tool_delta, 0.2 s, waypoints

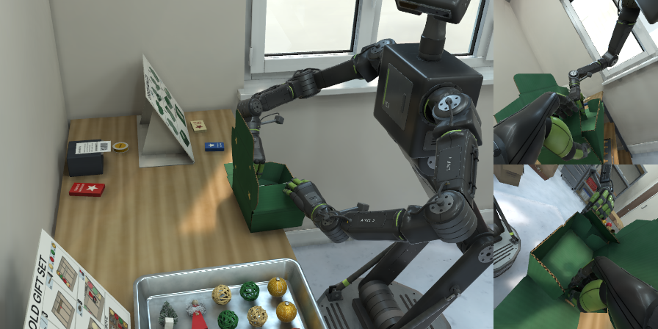R 43 946 1529, -13 99 -3, 25 1 -97, 0, tips 16 39 123, 22 52 125, 3 49 124, -12 47 120, -27 50 108. L 181 891 1323, -17 69 70, 39 70 -60, 63, tips 15 -8 125, 21 -86 126, 3 -86 125, -13 -86 122, -27 -88 109. Base. Camera 1791, 1 51 86, 100 -2 0

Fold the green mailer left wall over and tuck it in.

R500498506501500500501t496529485i497479489m502492496r501498499l500500500 L511501504505500494501t500500500i500500500m500501500l500500500 B500500500
